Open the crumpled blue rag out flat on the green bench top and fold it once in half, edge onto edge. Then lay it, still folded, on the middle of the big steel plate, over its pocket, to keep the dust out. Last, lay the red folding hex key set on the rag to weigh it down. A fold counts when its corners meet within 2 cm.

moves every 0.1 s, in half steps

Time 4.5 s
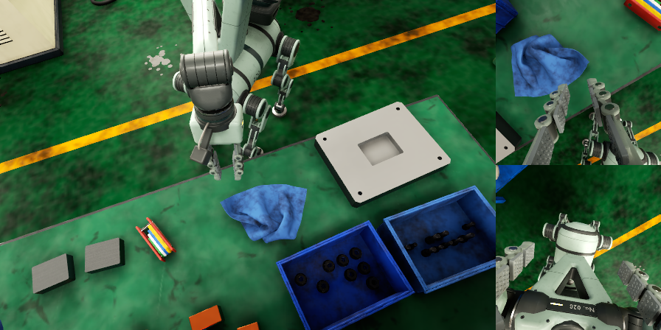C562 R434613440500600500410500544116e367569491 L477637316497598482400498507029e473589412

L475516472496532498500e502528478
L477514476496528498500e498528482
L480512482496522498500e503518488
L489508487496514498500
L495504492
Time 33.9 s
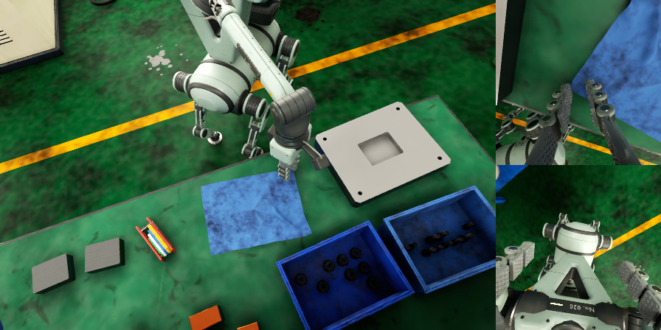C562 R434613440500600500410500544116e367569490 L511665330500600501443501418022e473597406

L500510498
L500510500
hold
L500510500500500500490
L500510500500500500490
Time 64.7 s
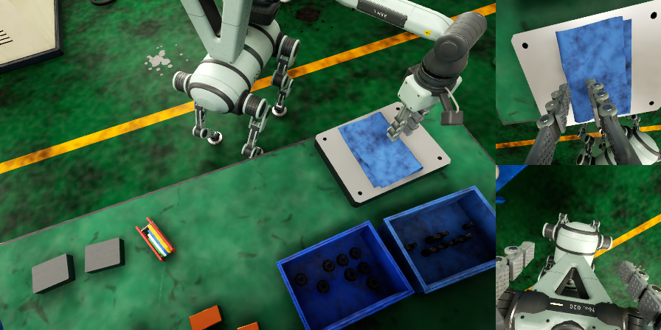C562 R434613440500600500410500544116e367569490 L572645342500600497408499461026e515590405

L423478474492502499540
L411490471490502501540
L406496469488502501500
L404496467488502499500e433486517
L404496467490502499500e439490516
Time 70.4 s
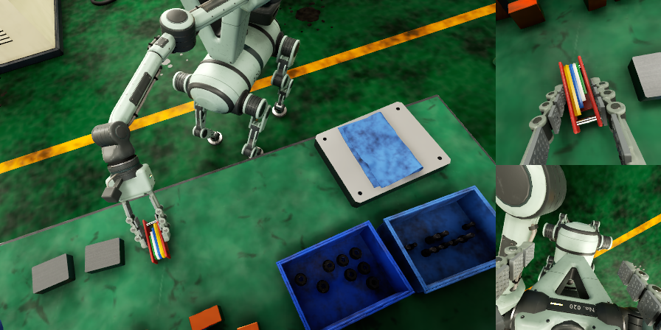C562 R434613440500600500410500544116e367569490 L432664291519572433404500472035e445626413

L500502500502502500490
L500502500502500500490
L500502500500500500490
hold
hold
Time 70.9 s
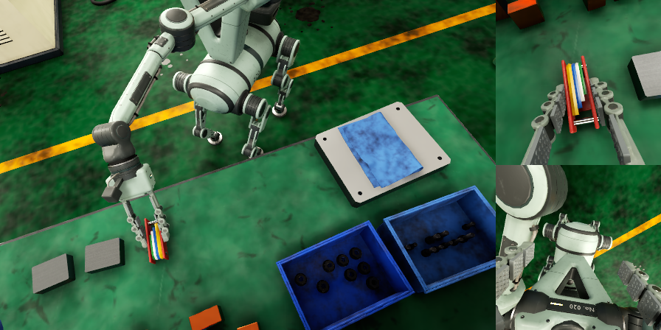C562 R434613440500600500410500544116e367569490 L432664291519572433404500473035e444625414

hold
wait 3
Le500512496
Le499522494
Le499524494
Le499528494
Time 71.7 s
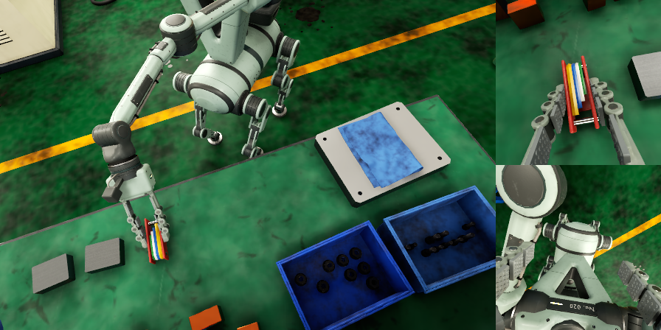C562 R434613440500600500410500544116e367569490 L432664291519572433404500473035e444629414

Le501526492
Le503524492
Le507530489
Le509530489
Re500496502 Le511524491
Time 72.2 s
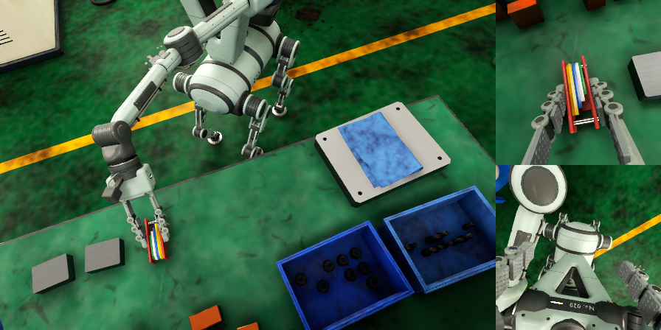C562 R434614440500600500410500544116e367570491 L432664291519572433404500473035e445637412

Le511520489
Le513520489
Le516530484
Le517524486
Le516518484
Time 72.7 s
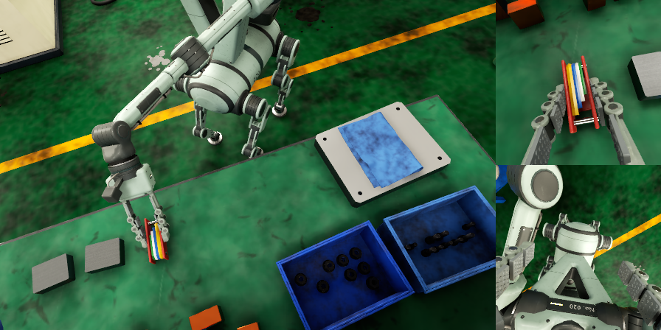C562 R434613440500600500410500544116e367568491 L432664291519572433404500473035e448643409

Le518516484
Le520516484
Le520512484
L502496500
L502484500
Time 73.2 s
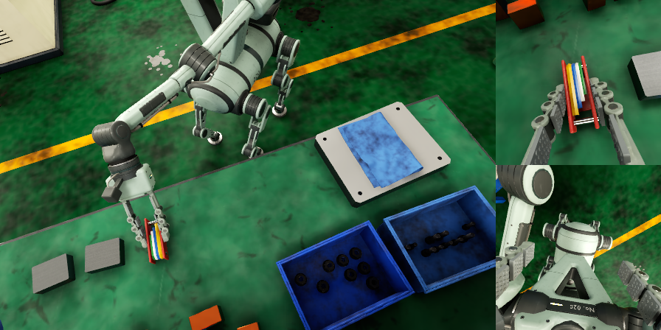C562 R434613440500600500410500544116e367568491 L432663291519572433404500473035e452647406

L504460502
L510436503500498500500
L523426508e507470493
L538426514e504490496
L552440521500498500500
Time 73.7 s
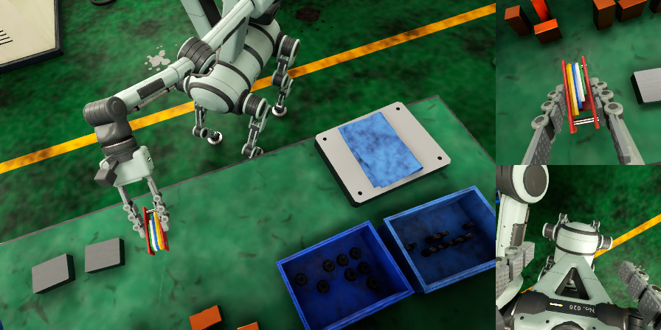C562 R434614440500600500410500544116e367568491 L439646294519572433404500472035e453641405

L567458525500496500500
L579474530
L590490533500496500500
L594498535
L596500536502496498500e514548501
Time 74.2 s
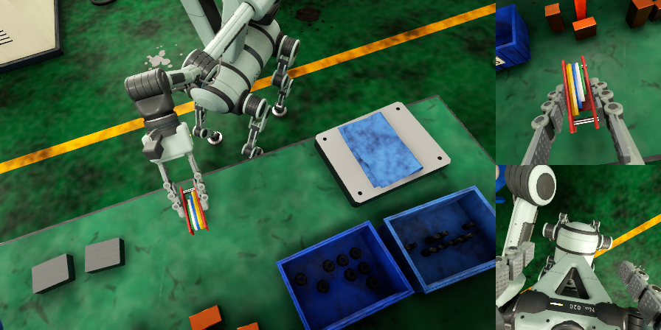C562 R434613440500600500410500544116e367568491 L462642303520572433405499470035e453653407

L596500536502496498500
L596502534500496498500
L596500536500496498500e508524501
L598500536502494498500
L596500536
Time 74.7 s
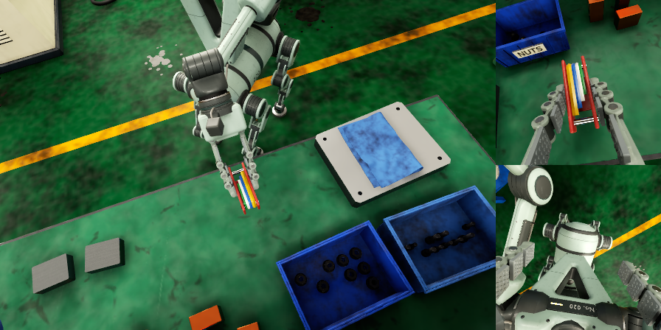C562 R434613440500600500410500544116e367569491 L488642313522572434405500467035e456661407

L596502534502496500500
L596500536500496500500
L598500536
L596500536502496500500e525500485
L596500534e517488486
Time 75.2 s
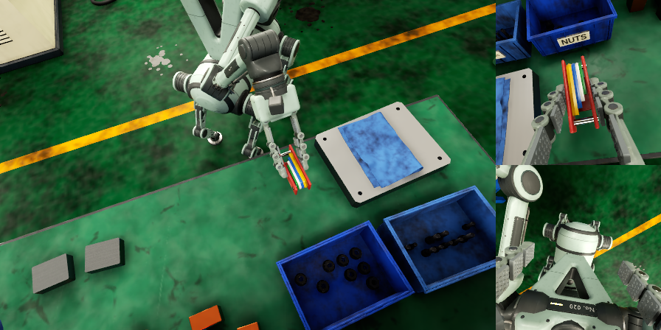C562 R434613440500600500410500544116e367569491 L514642323524572435406499465035e463664403

L594498535500496498500e507478489
L594498537e513478487
L592498537500496500500e524480481
L594498537e520472482
L594498537500496500500e528470479
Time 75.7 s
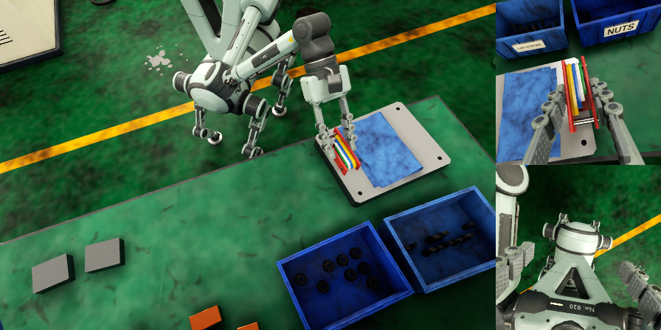C562 R434613440500600500410500544116e367568491 L541642333525572435407499463035e468657399

L592500535e538476478
L588510533502496498500e528474483
L579518530e531478485
L565530526
L548540519
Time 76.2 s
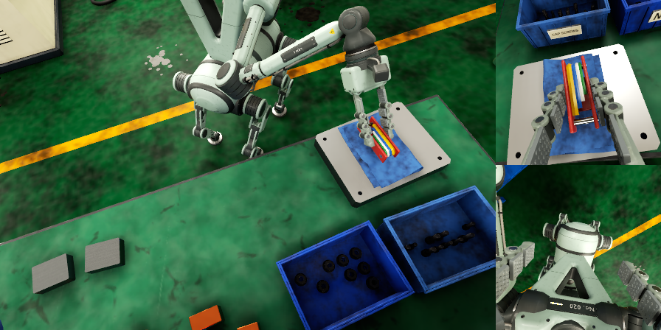C562 R434613440500600500410500544116e367569491 L561646341527572436408500461035e478653394

L529538511
L515532507
L506522503
L500512500
L498506500
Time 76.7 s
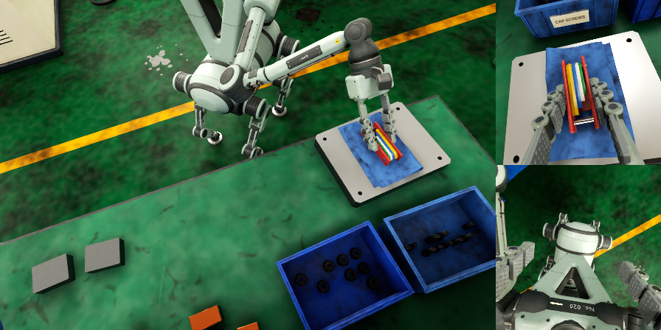C562 R434613440500600500410500544116e367569491 L565654343527572436408500461035e479657395

hold
hold
L500500500500500500517
hold
hold
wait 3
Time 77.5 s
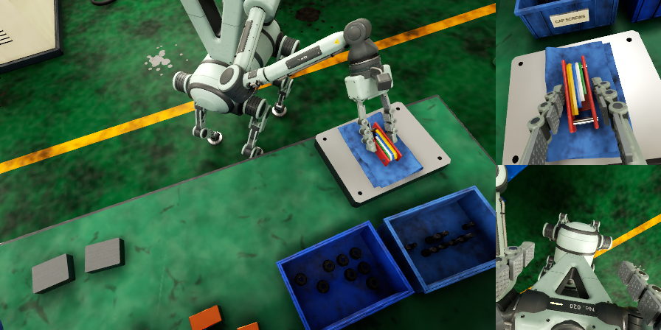C562 R434613440500600500410500544116e367569491 L565654343527572436408500461042e479657395

hold
L500492500
L498482504
L497464508502500502500
L495446515504500502500e493444493
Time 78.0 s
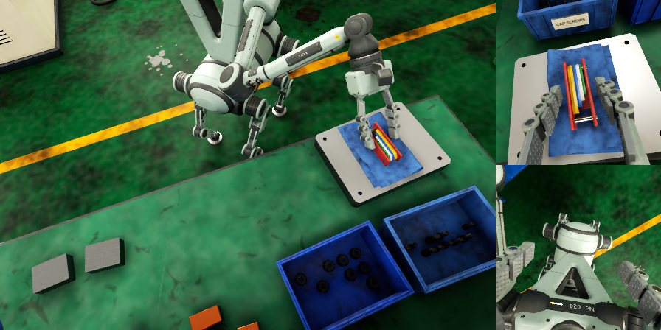C562 R434613440500600500410500544116e367569491 L565652343527572436408500461052e479654394

L490432523508500503500e489414493
Re500500500 L485420530513500505500e484390500
L486416536517498506500e485372508
L482414542521500508500e486364520
L482422542521500508500e489372529
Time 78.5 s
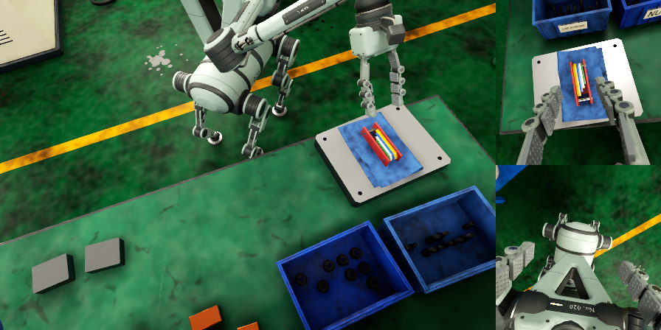C562 R434613440500600500410500544116e367568491 L561629352523582447408500461052e475623395

L486434536519500508500e493392533
L489450527515500507500e497420528
L494468519508500503500e500450520
L497482508504500502500e499474512
hold
